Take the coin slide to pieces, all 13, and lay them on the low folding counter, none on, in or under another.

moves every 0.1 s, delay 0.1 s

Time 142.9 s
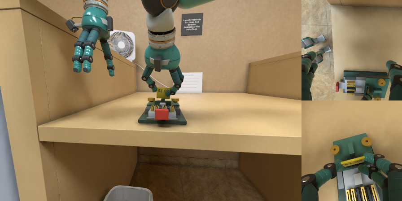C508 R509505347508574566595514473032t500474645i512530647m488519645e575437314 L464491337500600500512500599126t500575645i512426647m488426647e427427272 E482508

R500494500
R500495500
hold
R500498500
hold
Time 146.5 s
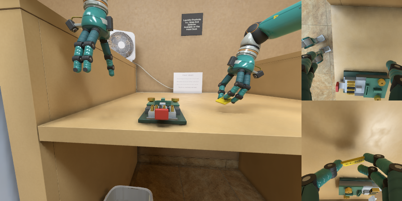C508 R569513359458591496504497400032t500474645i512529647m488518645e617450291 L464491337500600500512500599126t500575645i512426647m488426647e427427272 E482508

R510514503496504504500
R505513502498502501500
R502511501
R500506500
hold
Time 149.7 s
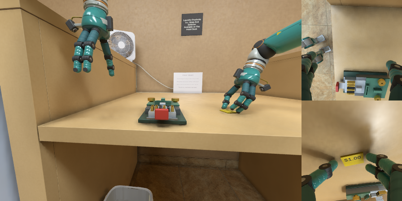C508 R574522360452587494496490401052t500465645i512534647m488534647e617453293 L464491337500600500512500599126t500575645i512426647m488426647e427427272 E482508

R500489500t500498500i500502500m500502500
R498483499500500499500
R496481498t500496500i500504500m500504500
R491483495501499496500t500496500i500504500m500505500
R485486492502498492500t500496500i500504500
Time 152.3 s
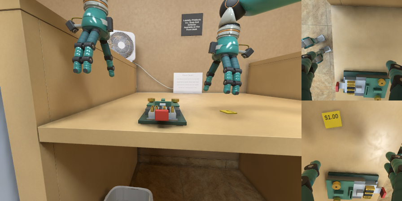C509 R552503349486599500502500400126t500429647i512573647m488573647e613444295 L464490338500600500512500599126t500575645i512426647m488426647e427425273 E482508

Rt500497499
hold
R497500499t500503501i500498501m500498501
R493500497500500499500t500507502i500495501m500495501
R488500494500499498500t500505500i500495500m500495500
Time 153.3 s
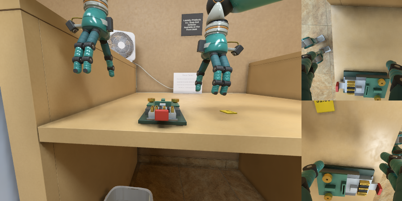C509 R542503343491600500506500400103t500439646i512560647m488560647e608442299 L464490338500600500512500599126t500575645i512426647m488426647e427426273 E482508

R479500489500498498500t500505500i500488500m500488500
R479500489500498497500t500505500i500488500m500488500
R479501489500497497500t500507500i500488500m500488500
R479501489500497498500t500508500i500490500m500490500
R479501490500498498500t500509500i500488500m500488500
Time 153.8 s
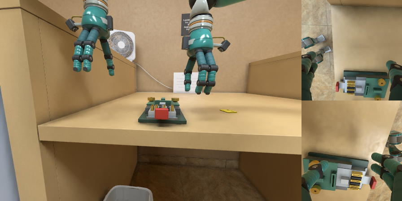C508 R530504336496600500510500400077t500448645i512543647m488543647e600440303 L464491337500600500512500599126t500575645i512426647m488426647e427427272 E482508

R479502490500498497500t500509500i500490500m500490500
R480505491500498498500t500509500i500494500m500494500
R481509494500499499500t500509500i500495500m500495500
R484511498500499499500t500512500i500495500m500495500
R488512500t500501500i500498500m500498500e488499506
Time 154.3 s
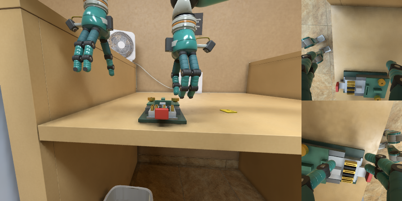C508 R520507332500600500513500401052t500462646i512531647m488532647e591439308 L464491337500600500512500599126t500575645i512426647m488426647e427427272 E482508

R492511501t500504499i500495499m500495499
R494509501t500505500i500498500m500498500
R497506500t500505500
Rt500504500
Ri500497500m500497500
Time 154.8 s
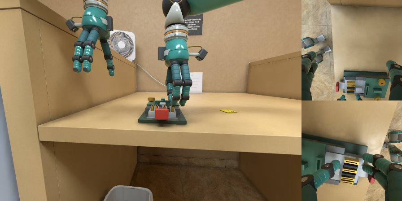C508 R516511332500600500513500401041t500470645i512528647m488528647e586440311 L464491337500600500512500599126t500575645i512426647m488426647e427427272 E482508

R500500500i500499500m500499500
hold
R500501500i500501500m500501500
R500502500
R500504500t500501500
R500506500
R501506500
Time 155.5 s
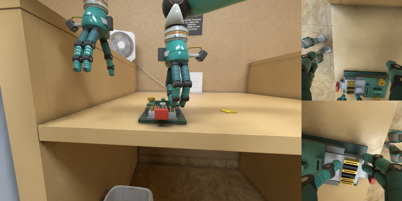C508 R516512332500600500513500401039t500471645i512527647m488527647e586440311 L464491337500600500512500599126t500575645i512426647m488426647e427427272 E482508

R501505500
R500504501t500501500i500499500m500499500
R500503501
hold
hold
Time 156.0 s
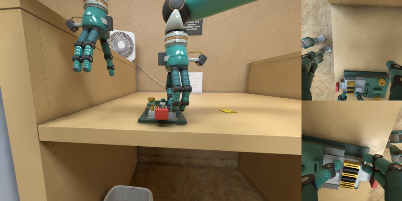C508 R516515332500600500513500401037t500472645i512527647m488527647e586441312 L464491337500600500512500599126t500575645i512426647m488426647e427427272 E482508

hold
Rt500508500i500495500m500495500
Rt500509500
Rt500504500i500495500m500495500
Rt500499500i500495500m500499500
Rt500501500i500498500
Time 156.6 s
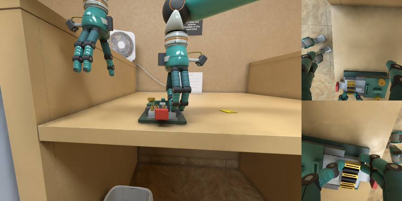C508 R516515332500600500513500401027t500478646i512521647m488523647e586441312 L464491337500600500512500599126t500575645i512426647m488426647e427427272 E482508

Rt500505499i500499499m500497499
R500501500t500509498i500497499m500494499
hold
Rm500493498
R500500499
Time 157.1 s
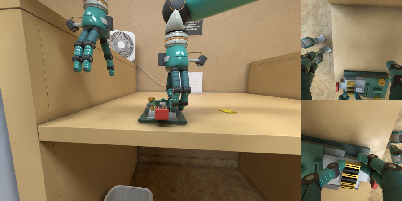C508 R516515332500600500513500401023t500480645i512517646m488523647e586441312 L464491337500600500512500599126t500575645i512426647m488426647e427427272 E482508

R500498499
R500496499
R500495500
R500494500
R500493500
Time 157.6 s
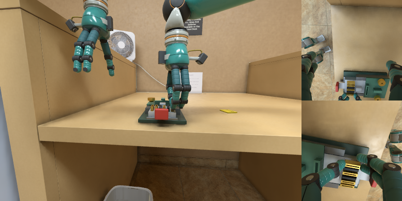C508 R516513332500600500513500401023t500480645i512517646m488523647e587441311 L464491337500600500512500599126t500575645i512426647m488426647e427427272 E482508

R500493500
R500493500
R500493500
R500493500
R500494500
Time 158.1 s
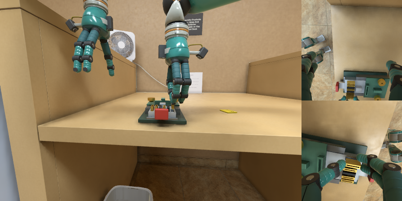C508 R516510332500600500513500401022t500480645i512517646m488524647e587440311 L464491337500600500512500599126t500575645i512426647m488426647e427427272 E482508

R500495500
R500496500
R500497501
hold
R500499500
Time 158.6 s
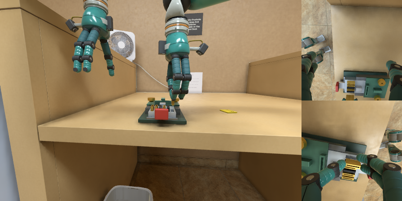C508 R516508332500600500513500401022t500480645i512517646m488524647e587439310 L464491337500600500512500599126t500575645i512426647m488426647e427427272 E482508

hold
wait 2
R506500501
R513499502
R521498502
R526498503
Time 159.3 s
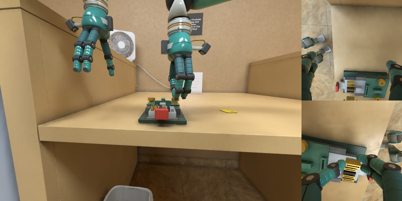C508 R519507333500600500513500401022t500480645i512517646m488524647e589439309 L464491337500600500512500599126t500575645i512426647m488426647e427427272 E482508

R528498504e522500487
R528498504
R528498504
R529499504
R528501504
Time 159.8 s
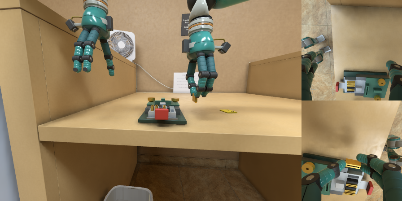C508 R534506335500600500513500401022t500480645i512517646m488524647e601440303 L464491337500600500512500599126t500575645i512426647m488426647e427427272 E482508

R527504504
R527506504
R528508504
R527509504
R527509504
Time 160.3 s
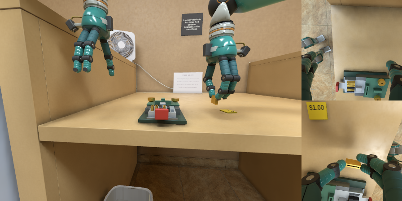C508 R549508337500600500513500401022t500480645i512517646m488524647e611444296 L464491337500600500512500599126t500575645i512426647m488426647e427427272 E482508

R527509504
R525509503
R518512502
R510513502
R504512501
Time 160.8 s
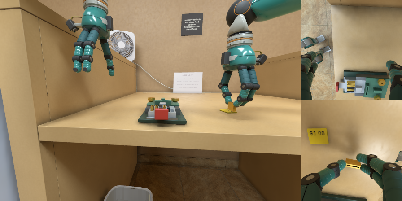C508 R562514339500600500513500401022t500480645i512517646m488524647e618447289 L464491337500600500512500599126t500575645i512426647m488426647e427427272 E482508

R501510500
R500507500
R500504500
R500503500
R500502500
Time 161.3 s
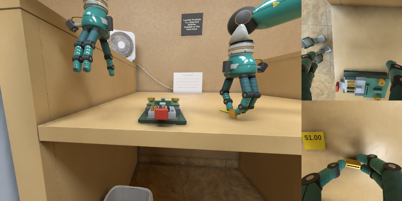C508 R563519339500600500513500401022t500480645i512517646m488524647e618448290 L464491337500600500512500599126t500575645i512426647m488426647e427427272 E482508

R500501500
Rt500504499m500494499
Rt500501500m500498500
Rt500499500i500501500m500501500
Rt500498500i500503500m500502500
Rt500498500m500502500
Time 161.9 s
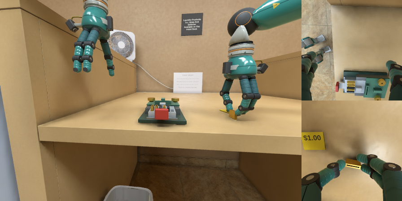C508 R563519339500600500513500401024t500479646i512517646m488524647e618448290 L464491337500600500512500599126t500575645i512426647m488426647e427427272 E482508

hold
Rt500496499i500504500m500503499
Rt500496500i500505501m500500499
Rt500497500m500499500
Rm500498500
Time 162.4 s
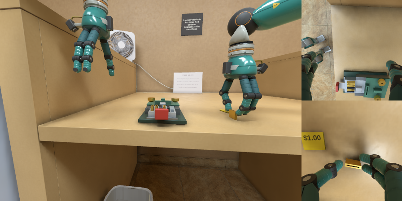C508 R563519339500600500513500401033t500475645i512523646m488527647e618448290 L464491337500600500512500599126t500575645i512426647m488426647e427427272 E482508

Rt500497500i500504500m500501500
hold
hold
hold
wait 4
R499494500t500499500i500501500m500501500
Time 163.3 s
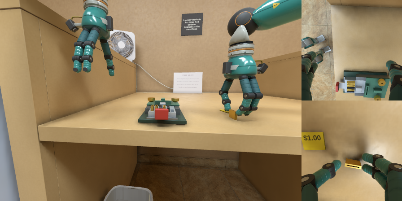C508 R563519339500600500513500401038t500471646i512527646m488527647e618448290 L464491337500600500512500599126t500575645i512426647m488426647e427427272 E482508

R498487499
R491484498
R482485497e492492506
R474488498500500500500
R470490498t500501500
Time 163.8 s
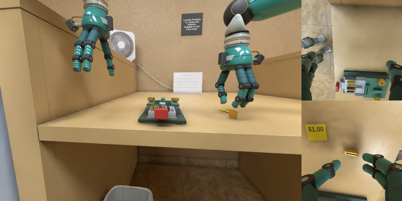C508 R558513338500600500513500401040t500471646i512528646m488528647e616446291 L464491337500600500512500599126t500575645i512426647m488426647e427427272 E482508

R469492498
R469493498
R469493497
R469494497t500501500m500499500
R469496496500501500500i500499500
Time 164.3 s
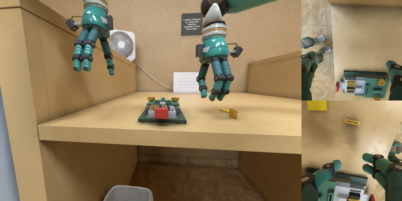C508 R541508337500600500513500401039t500471646i512528646m488528647e606442299 L464491337500600500512500599126t500575645i512426647m488426647e427427272 E482508

R469498496
R469500496500502501500
R469501495500502501500t500501500e477493512
R468501495500502500500t500501500m500499500
R469501495t500499500
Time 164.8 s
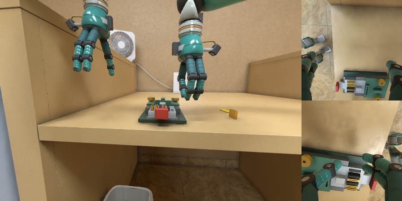C508 R524508334500600500510500401037t500473646i512527646m488527647e594440307 L464491337500600500512500599126t500575645i512426647m488426647e427427272 E482508

R475504496500501500500t500499500
R482505497
R491507498
R497508499
R500506500
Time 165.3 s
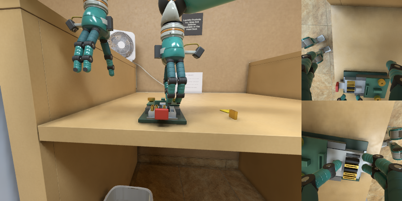C508 R514510333501600500509500400038t500472646i512527646m488527647e584439312 L464491337500600500512500599126t500575645i512426647m488426647e427427272 E482508

hold
hold
hold
R500502500
R500503500499500501500t500501500
R501505500i500499500
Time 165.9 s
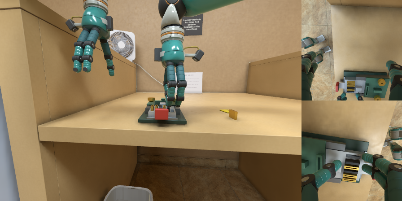C508 R514512333500600500509500400038t500472646i512527646m488527647e584440312 L464491337500600500512500599126t500575645i512426647m488426647e427427272 E482508

R501506500498500500500
R501506500
R500505500499500500500
R500504500
R500503500499500500500
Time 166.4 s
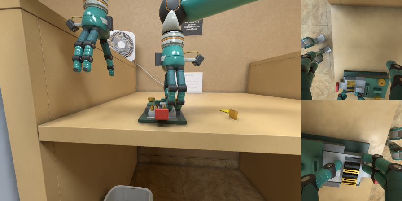C508 R514515333500600497509497400036t500473646i512526646m488527647e584441312 L464491337500600500512500599126t500575645i512426647m488426647e427427272 E482508

hold
hold
Rt500505500i500495500m500495500
hold
Rt500505500m500495500
Rt500505500i500496500m500495500
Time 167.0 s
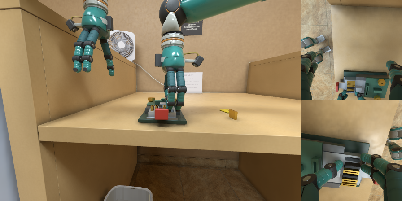C508 R514515333500600497509497400030t500476645i512523646m488524647e584442313 L464491337500600500512500599126t500575645i512426647m488426647e427427272 E482508

Rt500505500i500496500m500500499
Rt500501499i500501500m500499499
Rt500504499i500499500m500495499
Rt500506498i500497499m500492498
hold
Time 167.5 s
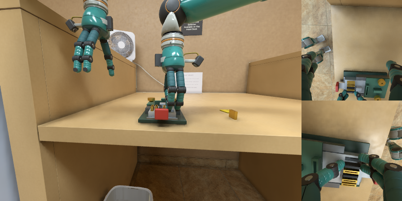C508 R514515333500600497509497400026t500478645i512520646m488523647e584442313 L464491337500600500512500599126t500575645i512426647m488426647e427427272 E482508

Rt500506498i500497499
hold
Rm500492498
hold
R500500500
R500498500
R500496500
